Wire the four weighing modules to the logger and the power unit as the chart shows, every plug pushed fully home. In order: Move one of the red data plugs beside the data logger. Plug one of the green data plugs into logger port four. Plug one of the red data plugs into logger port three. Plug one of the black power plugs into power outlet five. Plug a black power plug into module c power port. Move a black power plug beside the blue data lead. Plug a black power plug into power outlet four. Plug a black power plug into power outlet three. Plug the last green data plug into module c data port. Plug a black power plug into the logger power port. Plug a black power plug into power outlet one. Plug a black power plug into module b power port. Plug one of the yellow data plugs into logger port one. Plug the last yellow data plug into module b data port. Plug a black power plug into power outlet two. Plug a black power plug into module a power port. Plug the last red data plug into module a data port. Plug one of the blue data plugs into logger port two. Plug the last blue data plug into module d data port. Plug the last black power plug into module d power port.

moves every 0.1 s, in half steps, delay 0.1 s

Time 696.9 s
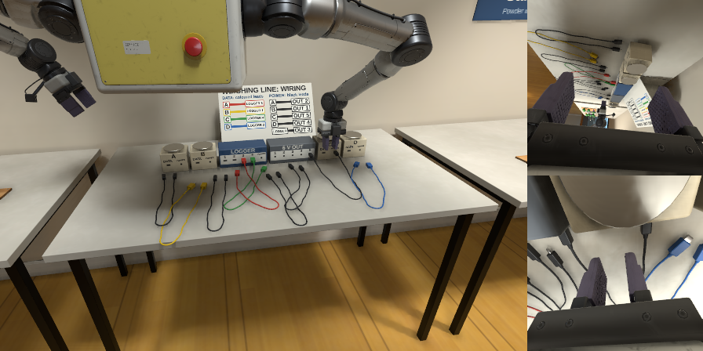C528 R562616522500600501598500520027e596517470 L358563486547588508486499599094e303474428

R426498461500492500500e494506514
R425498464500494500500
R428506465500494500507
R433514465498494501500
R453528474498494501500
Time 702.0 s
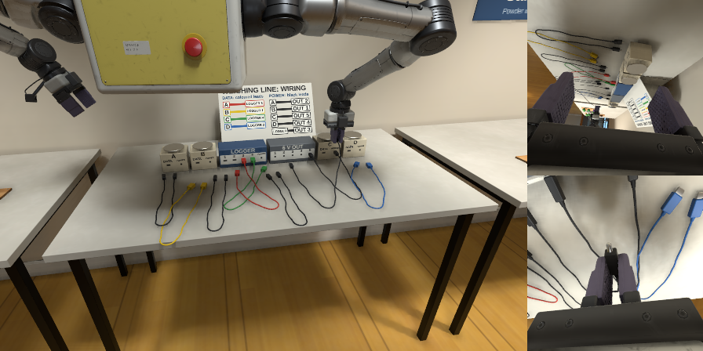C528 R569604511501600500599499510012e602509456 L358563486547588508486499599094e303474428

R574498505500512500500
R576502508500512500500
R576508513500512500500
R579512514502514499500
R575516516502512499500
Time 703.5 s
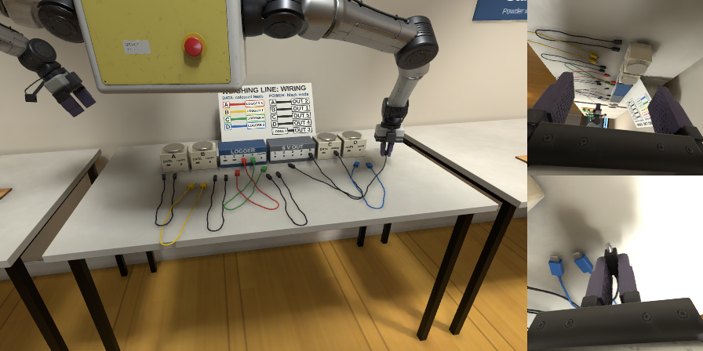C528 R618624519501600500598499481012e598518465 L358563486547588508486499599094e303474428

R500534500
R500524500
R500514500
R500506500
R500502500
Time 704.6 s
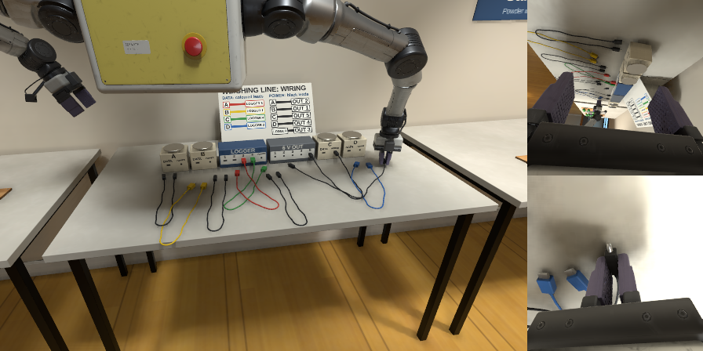C528 R618632520500600500598500481012e594525469 L358563486547588508486499599094e303474428

R500510500
R500508500
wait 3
R500500500500500500514
R500500500500500500510
hold
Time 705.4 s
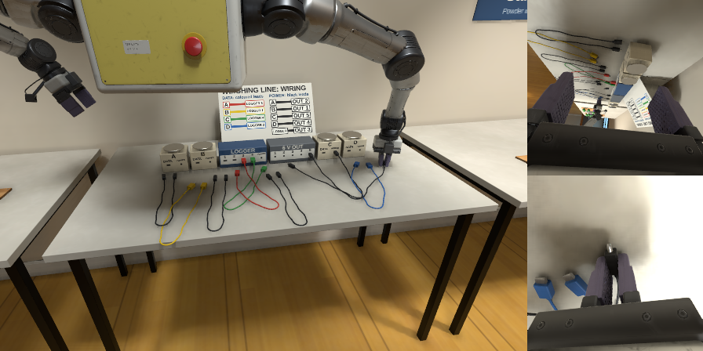C528 R618634520500600500598500480012e593526471 L358563486547588508486499599094e303474428

hold
hold
hold
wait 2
R502490499
R501480497
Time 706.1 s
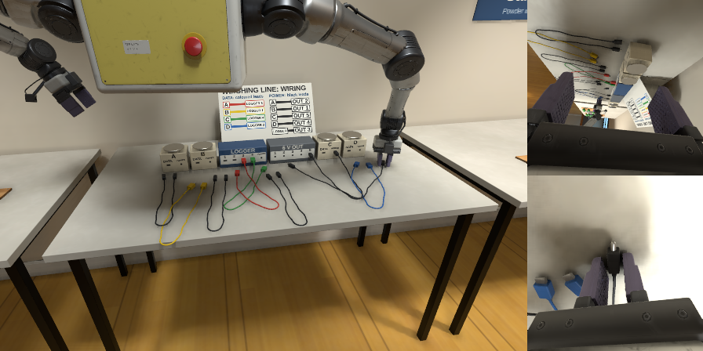C528 R618634520500600500598500481022e593526471 L358563486547588508486499599094e303474428

R503466496
R500452496500498500500
R493436495500490500500
R478432493500484500505
R451452491500482500500
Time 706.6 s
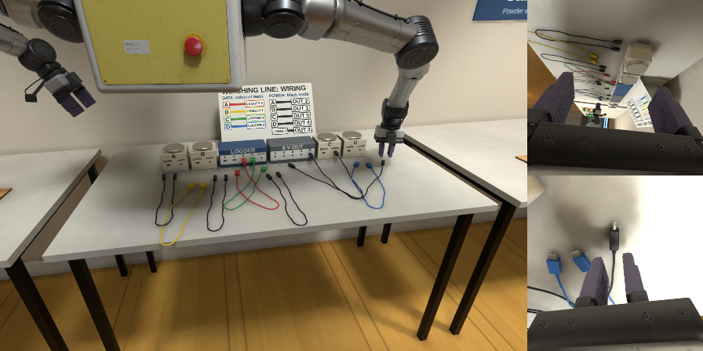C528 R617621519501600500599499485022e598518465 L358563486547588508486499599094e303474428

R422476493500480500500
R408494495498480501500
R411500496498480501505
R411502498501480502497
R411502496501480502500e497498513
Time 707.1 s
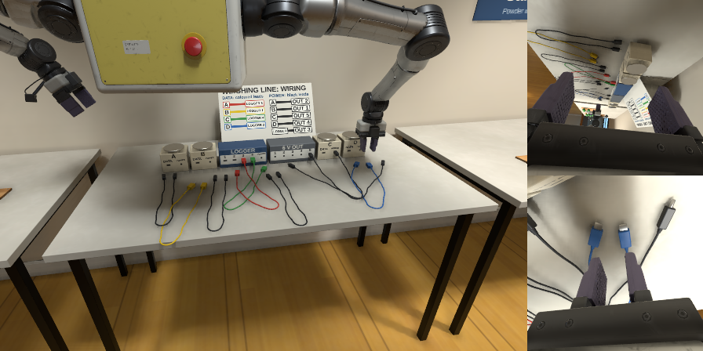C528 R597616517501600500600499503027e601512459 L358563486547588508486499599094e303474428

R409502497500480500500 Le500506496
R409500502500480500500
R410502499498480501500
R411502496498480501500
R411500496500480500500
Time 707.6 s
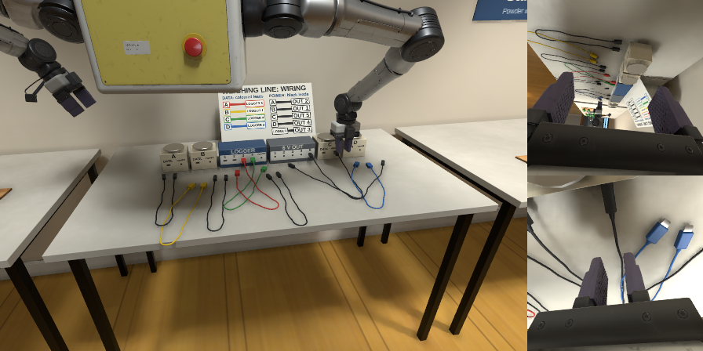C528 R573617517501600500598499521024e599513463 L358563486547588508486499599094e303475427

R409498497501482502500
R409498497501482502500e485514537
R411498496500480500500
R411498498500480500500
R411500498498480501500
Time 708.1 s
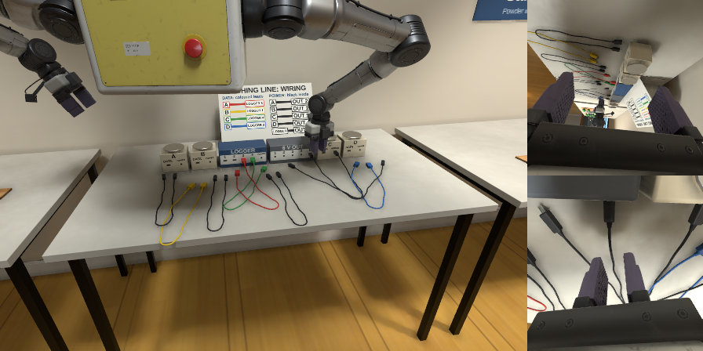C528 R549616516501600501592499539024e596517472 L358563487547588508486499599094e303475427

R412506500498480501500
R420510501500482500500
R442524500500488500500
R469534500500492500500
R490534498
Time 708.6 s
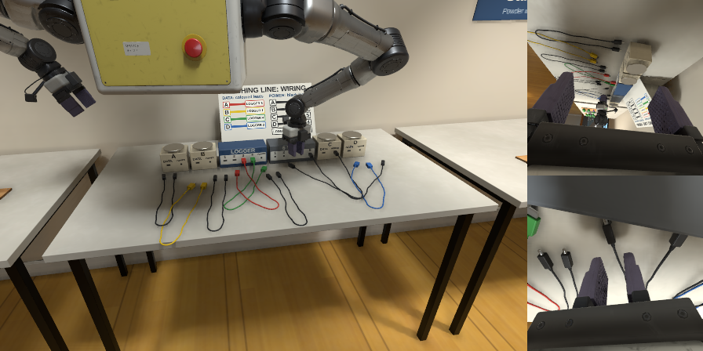C528 R530620516500600500586499552024e588525483 L358563486547588508486499599094e303475427

R499526498
R500514500
R500506500
hold
hold
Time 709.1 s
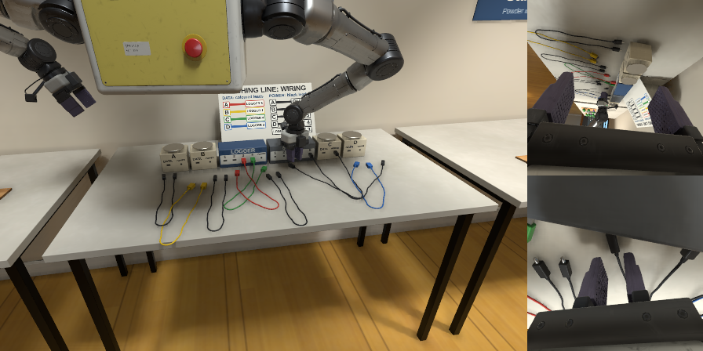C528 R529625516500600500585499553024e586529485 L358563486547588508486499599094e303475427

R502504499500498500500e498496505
R500512500500496500500
R498522501500494500500
R498528501500494500500
R500528500500494500500
R500524500
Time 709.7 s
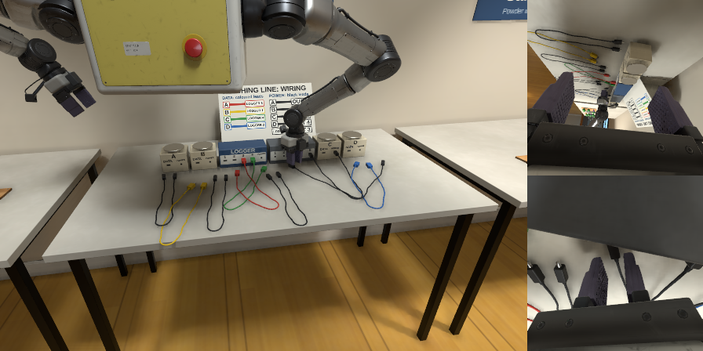C528 R529629516500600500583499556024e584530486 L358563486547588508486499599094e303475427

R502520499
R500518500
R500514500
R499508498
hold
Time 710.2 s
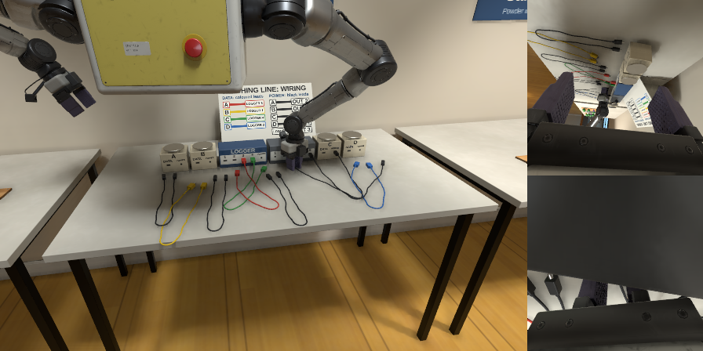C528 R529634516500600500582499557024e582533487 L358563486547588508486499599094e303475427

R500500500
hold
hold
R500500500500500500476
hold
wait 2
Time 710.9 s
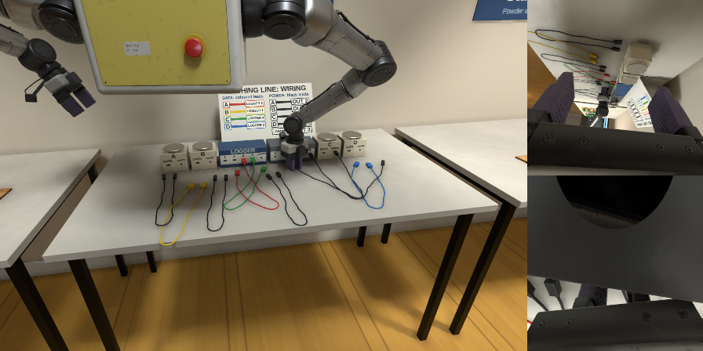C528 R529634516500600501582499557024e582533487 L358563486547588508486499599094e303475427

hold
hold
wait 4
R502496499
R501492497
R503486496
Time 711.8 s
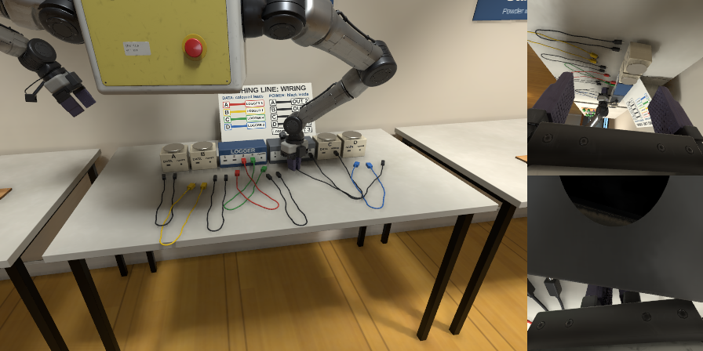C528 R529634515500600500582499557012e582533487 L358563486547588508486499599094e303475427

R504482495
R507476496500510500500
R511472495500522500500
R520476494500530500500
R527486495500532500500
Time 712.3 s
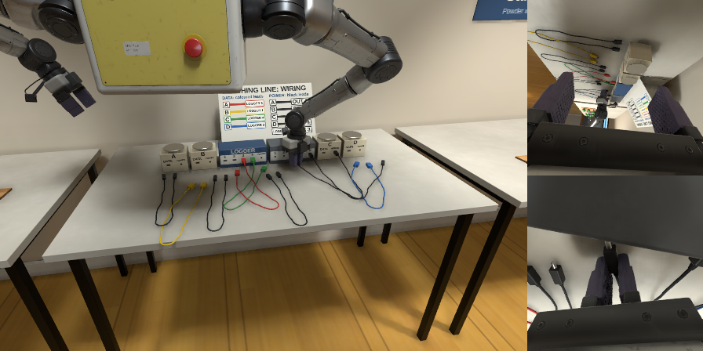C528 R531629514500600501586499550012e586530484 L358563486547588508486499599094e303475427

R531494500500534500500
R531500504500534500500e511490486
R528504511500532500500e505492493
R522504516500526500500
R512504519500514500500
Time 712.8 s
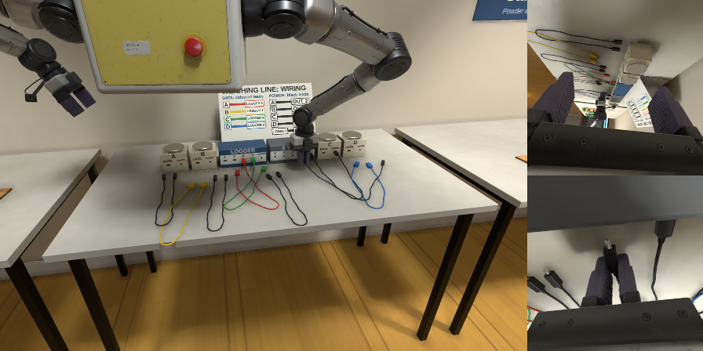C528 R538627515500600501597499523012e589528479 L358563486547588508486499599094e303475427

R504502521
R498500519
R497500515500500500500
R498502510
R499502507
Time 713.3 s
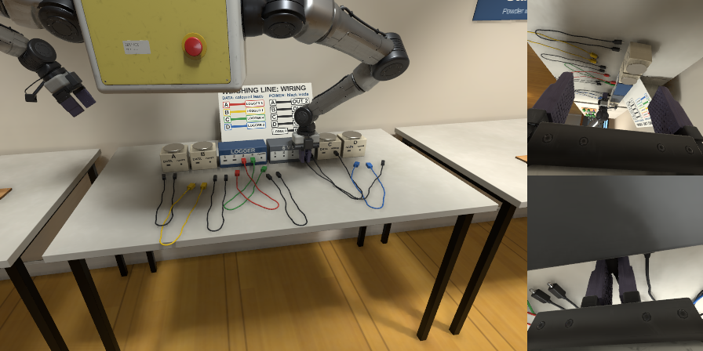C528 R539628519500600500599499516012e588528481 L358563487547588508486499599094e303475427

R500500504
hold
hold
hold
R499500503
R500500504
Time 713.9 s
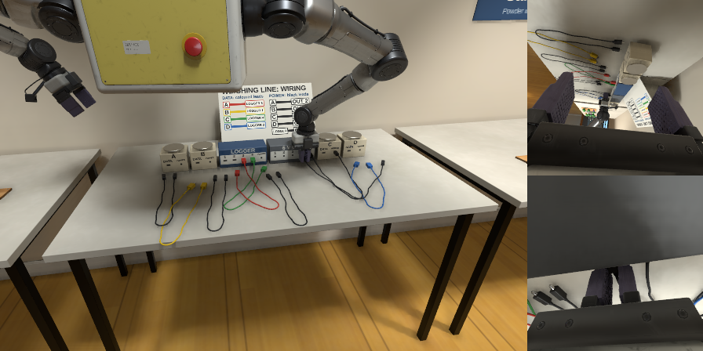C528 R539628520500600500599499516012e588528481 L358563486547588508486499599094e303475427

R501500506
R500500504
R498500505
R499500507
R498502510
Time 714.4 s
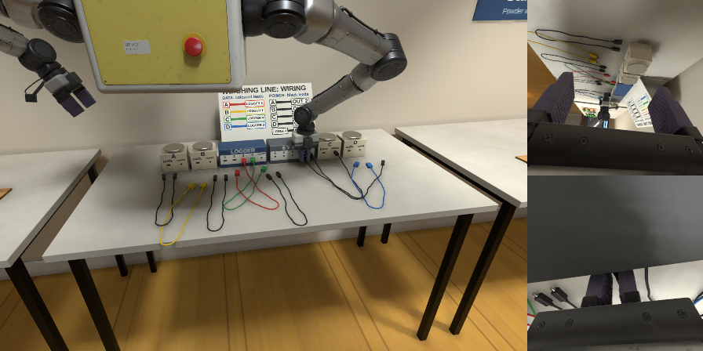C528 R539628521501600500599499516012e587528482 L358563486547588508486499599094e303475427

R497502511
hold
hold
hold
R497502508
R497502513
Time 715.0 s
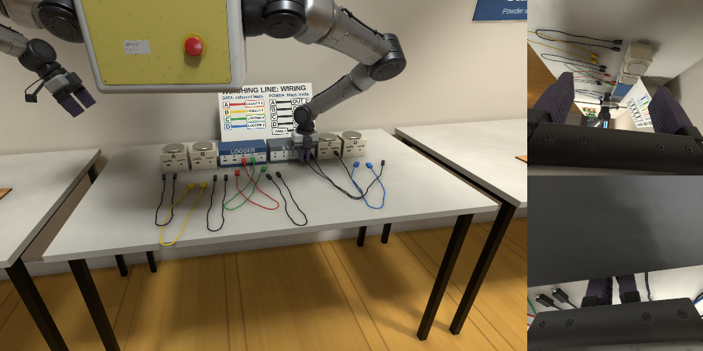C528 R539628522501600500599499516012e587529483 L358563486547588508486499599094e303475427

R497502515
R496502518
R497500520
R497500520
R497500520
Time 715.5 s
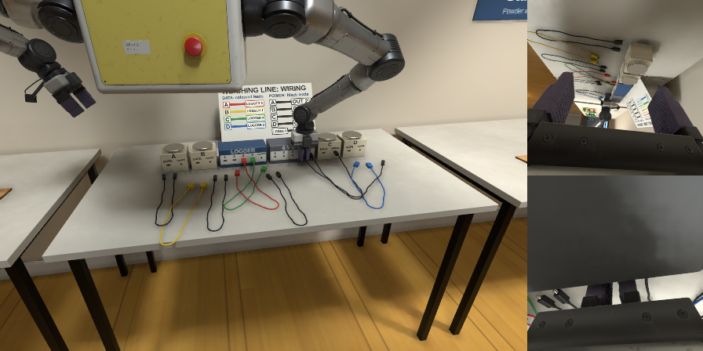C528 R539628524501600500599499516012e586529483 L358563486547588507486499599094e303475427

R497502520
R496502522
hold
hold
R497500517
R497500513
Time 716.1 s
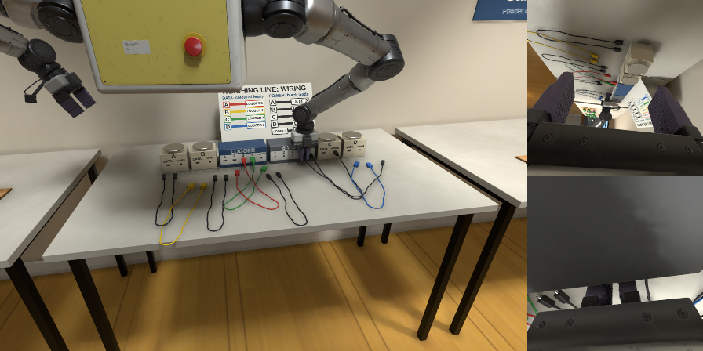C528 R539628524501600500599499516012e586529484 L358563486547588507486499599094e303475427

R497500508
R497500504
R499500498
R499500494
R499500494500500500500
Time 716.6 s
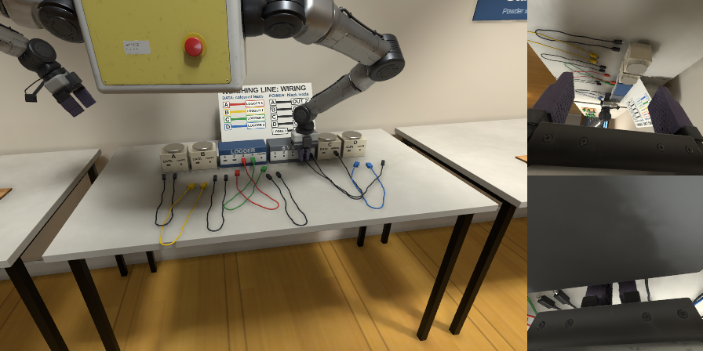C528 R539628524501600500599499516012e586529483 L358563487547588508486499599094e303475427

hold
hold
R499500494500500500515
R499500494500500500510
hold
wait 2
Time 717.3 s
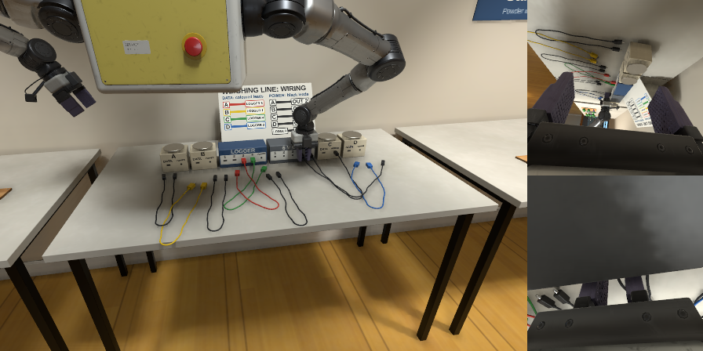C528 R539628523501600501599499516027e587529483 L358563486547588508486499599094e303475427

hold
hold
hold
hold
R502492499
R501482497
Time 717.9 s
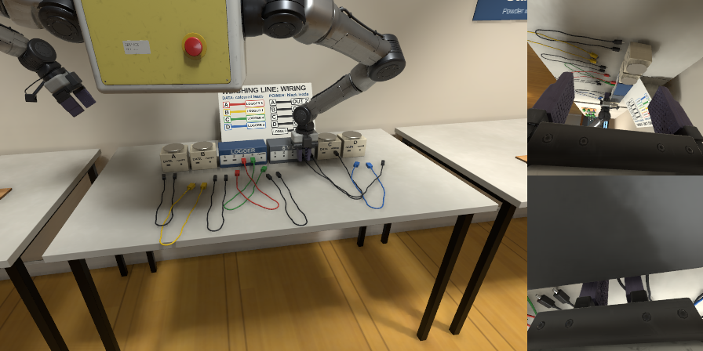C528 R539628523501600501599499516022e587529483 L358563486547588508486499599094e303475427

R501466493
R498456487500498500500
R484456472498494501500e513476491
R462462456498488501505
R448478446500486500500
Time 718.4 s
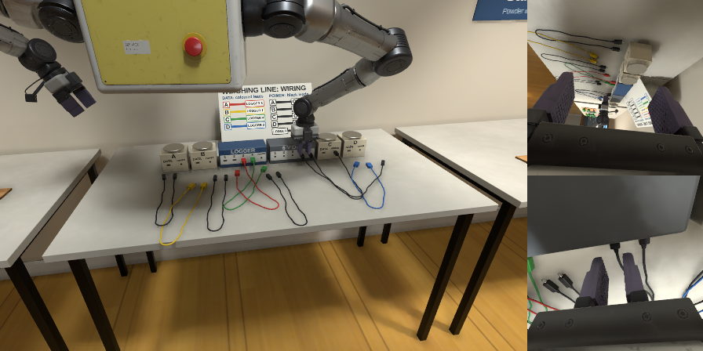C528 R538619520501600500598499518022e590524480 L358563486547588508486499599094e303475427

R441494442500486500500
R438500440500486500500
R437502442500486500505
R441506441500486500497
R446512442500486500500e479530515
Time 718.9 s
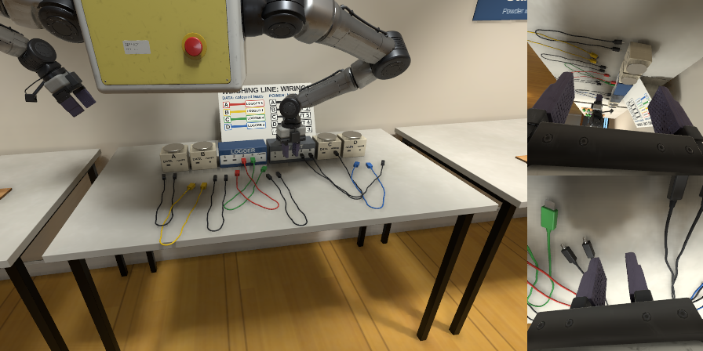C528 R523616505501600501595499530027e588528481 L358563486547588508486499599094e303475427

R464526460498488501500
R481538480498490501507
R495536494
R499526498
R501512502
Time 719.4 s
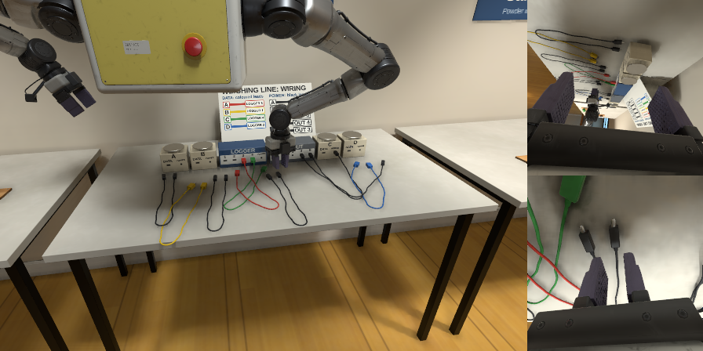C528 R514623496500600500592500539024e583535483 L358563487547588508486499599094e303475427

R501504502
hold
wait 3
R501504502500502500500
R500510504500504500500
R499520507500508500500
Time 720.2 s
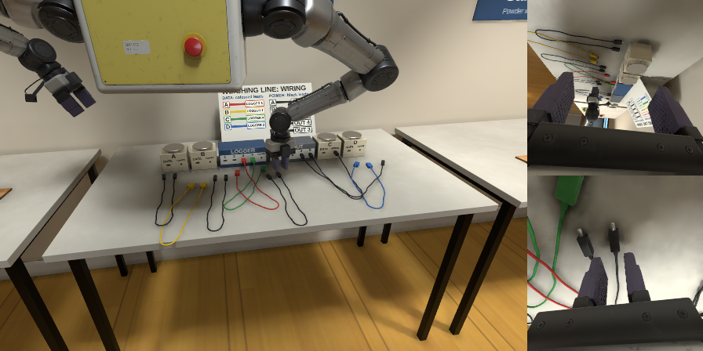C528 R515625496500600500592500539024e583536483 L358563486547588508486499599094e303475427

R498526510500510500500
R499526507500508500500
R500524504500506500500
R501520502
R501516502
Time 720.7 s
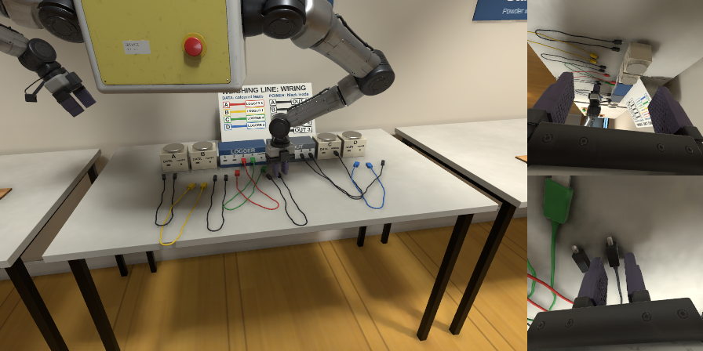C528 R514631498500600500595500532024e581539484 L358563486547588508486499599094e303475427

R501512502
R501508502
R500504500
hold
hold
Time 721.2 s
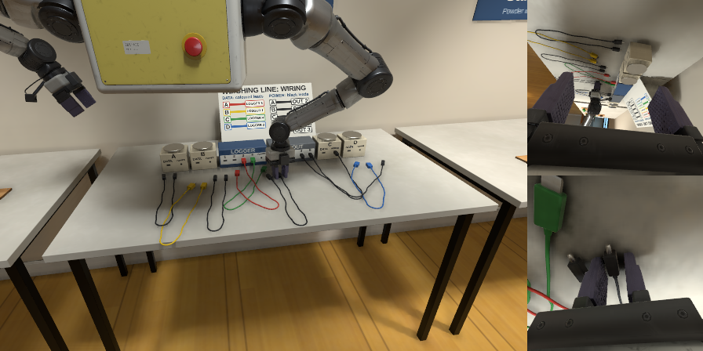C528 R514634498500600500595500532024e580541484 L358563486547588508486499599094e303475427

R500500500500500500476
hold
hold
hold
hold
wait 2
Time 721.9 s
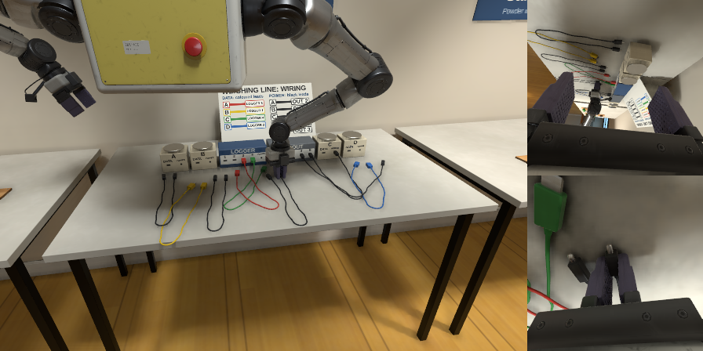C528 R514634498500600500595500532012e580541484 L358563486547588508486499599094e303475427

hold
R501492502
R501482502
R503468505e511480503
R508462507500504500500e514474502
R526468516500508500500e521470494
R544478525500510500500e526468485
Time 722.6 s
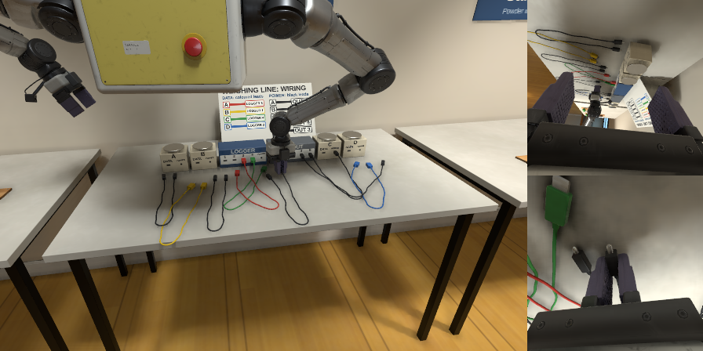C528 R515628499500600500595500531012e582537484 L358563486547588508486499599094e303475427

R557490529500512500500e527468482
R558498531500512500500
R551502534500510500500
R540504538500510500500
R522506543500508500500
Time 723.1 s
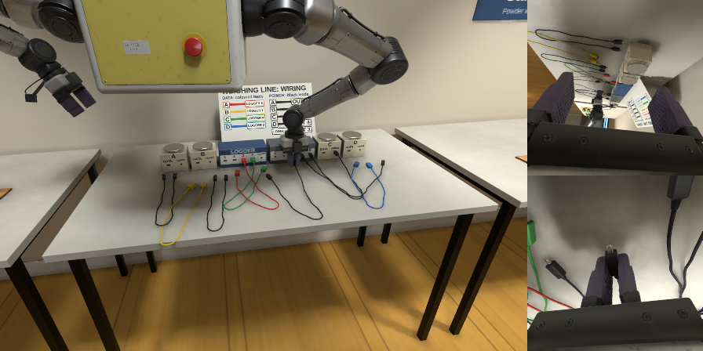C528 R528626507500600500598500522012e588530480 L358563486547588508486499599094e303475427

R507508544500508500500
R498506539
R496502531
R495502525
R497502520
